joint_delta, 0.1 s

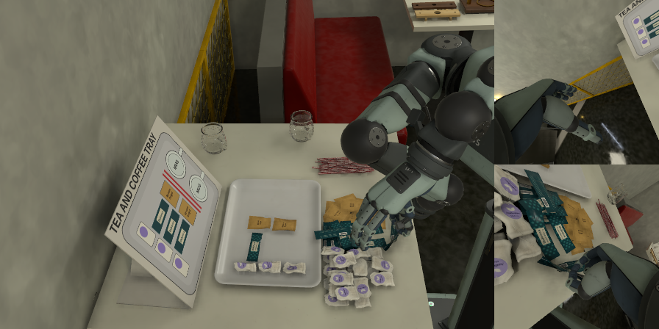R joints 86 -17 42 129 70 9 145, 191 -127 29, 1 17 -99, -5 -98 -17, 0, tips 15 32 91, 16 42 92, 5 38 54, -8 36 48. L joints 163 21 48 113 52 -20 -3, 471 118 457, 0 0 -100, -100 0 0, 81, tips 13 10 103, 18 -89 104, 3 -89 105, -11 -90 102. Torso joints 840. Base. Camera 842 529 1065, -27 -70 -66, -91 42 -7

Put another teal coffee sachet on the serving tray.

R468508492476517519481501t500504498i501495496m500500500r500499501 L501500500498500498499500 T499 B500500500
